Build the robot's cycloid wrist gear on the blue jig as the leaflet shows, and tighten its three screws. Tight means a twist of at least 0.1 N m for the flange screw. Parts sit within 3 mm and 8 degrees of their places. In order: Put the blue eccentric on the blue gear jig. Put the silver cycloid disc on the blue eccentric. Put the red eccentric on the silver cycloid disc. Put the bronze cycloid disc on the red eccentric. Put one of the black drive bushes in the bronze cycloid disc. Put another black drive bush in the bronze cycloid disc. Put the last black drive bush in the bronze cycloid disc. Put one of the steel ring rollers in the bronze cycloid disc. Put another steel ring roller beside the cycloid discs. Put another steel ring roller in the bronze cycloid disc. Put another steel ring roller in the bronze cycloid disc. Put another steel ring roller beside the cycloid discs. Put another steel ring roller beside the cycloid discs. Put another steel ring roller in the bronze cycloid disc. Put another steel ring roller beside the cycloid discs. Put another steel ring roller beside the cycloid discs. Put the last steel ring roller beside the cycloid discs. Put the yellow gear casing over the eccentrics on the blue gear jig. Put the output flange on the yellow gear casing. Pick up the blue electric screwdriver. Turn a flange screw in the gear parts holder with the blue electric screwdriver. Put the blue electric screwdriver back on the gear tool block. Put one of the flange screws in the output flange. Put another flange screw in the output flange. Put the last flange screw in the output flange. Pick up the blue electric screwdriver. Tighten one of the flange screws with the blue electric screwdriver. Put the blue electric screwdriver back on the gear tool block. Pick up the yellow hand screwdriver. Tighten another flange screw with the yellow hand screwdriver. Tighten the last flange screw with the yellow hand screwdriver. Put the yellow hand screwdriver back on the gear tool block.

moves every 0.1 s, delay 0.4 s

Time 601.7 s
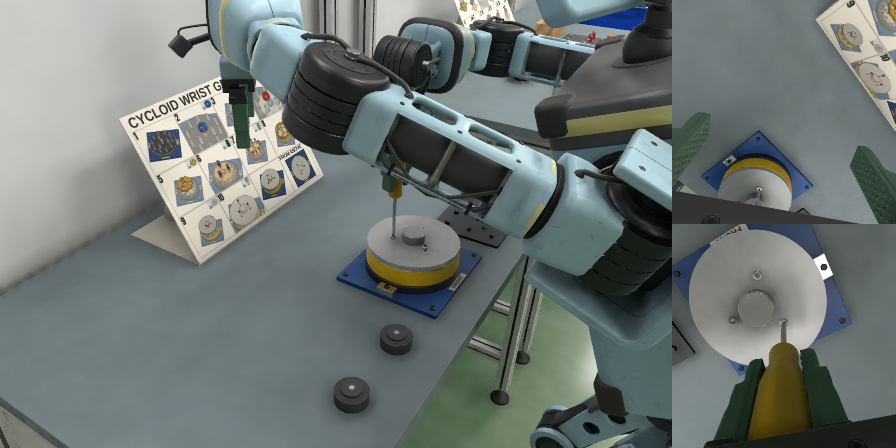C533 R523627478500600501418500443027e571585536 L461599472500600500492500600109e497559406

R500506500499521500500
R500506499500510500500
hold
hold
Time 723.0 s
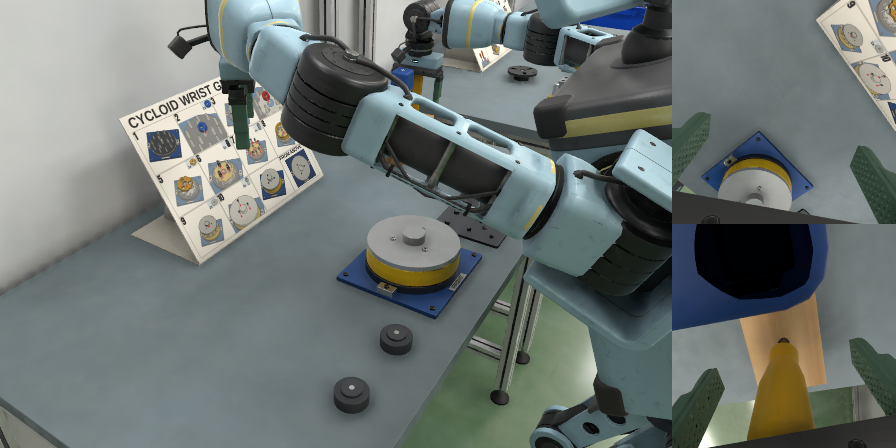C533 R545644613499600500412499548110e607589566 L461599472500600500492500600109e497560405

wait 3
R500499500
R499494500
R499487499
R500478499
R501471500
R500466500
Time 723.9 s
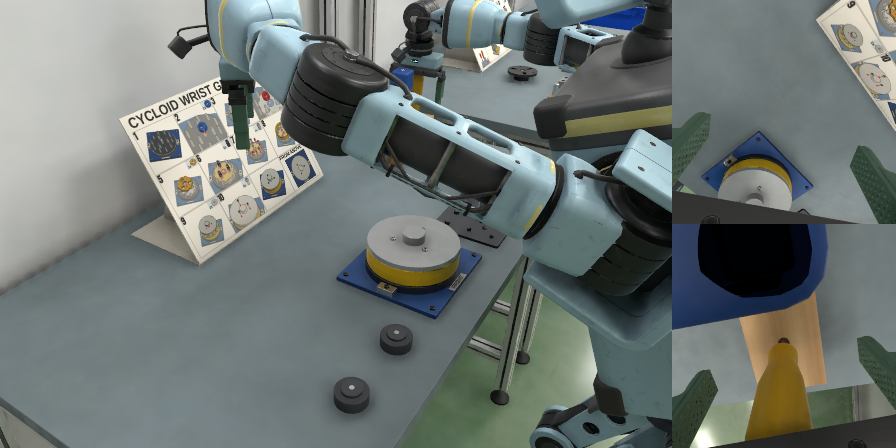C533 R545643613499600500412499548110e607588566 L461599472500600500492500600109e497560405

R499464499
R500463500
R501463500
R502464499
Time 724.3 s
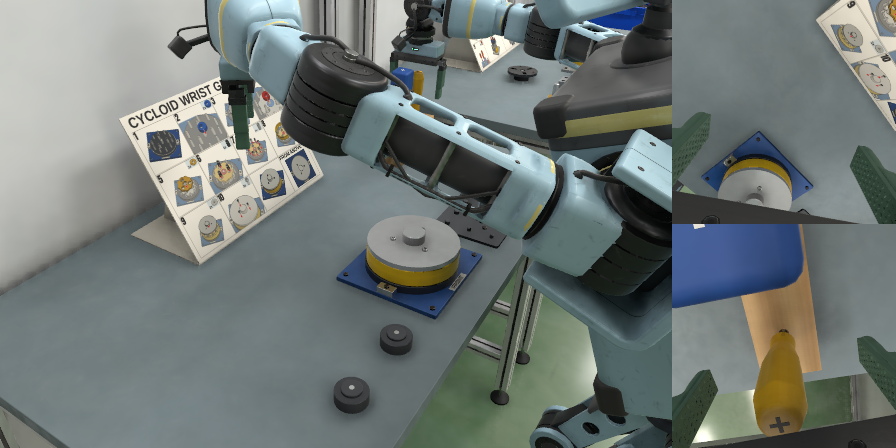C533 R545633613499600500412499548110e606583566 L461599472500600500492500600109e497560405

R505467496
R514473492
R523480488
R529488485
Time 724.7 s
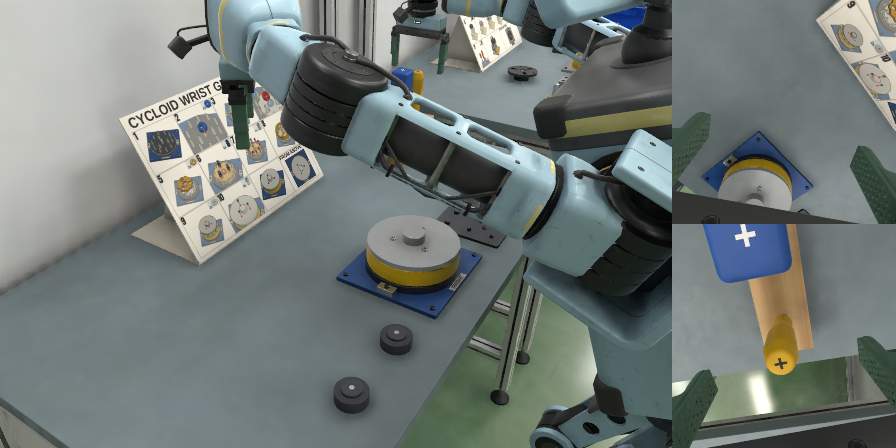C533 R545617613499600500412499548110e603575563 L461599472500600500492500600109e497560405

R530493483
R528495483
R525496484
R519497488
